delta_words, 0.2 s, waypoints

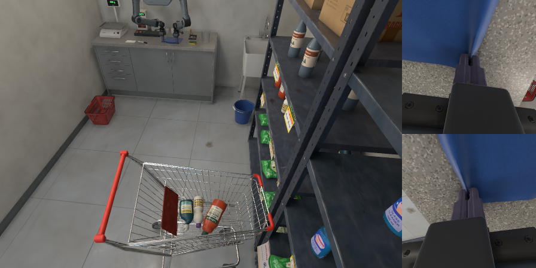R -312 1158 3079, 0 100 0, 23 0 97, 4. L -505 1156 3125, 0 100 0, -24 0 -97, 4. Base. Camera 2093, 1 68 74, 100 -1 0

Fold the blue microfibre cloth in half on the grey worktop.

R right 2 up 20 away 9 tipaway 0 close 4 L right 2 up 19 away 9 tipaway 0 close 4 B500500500
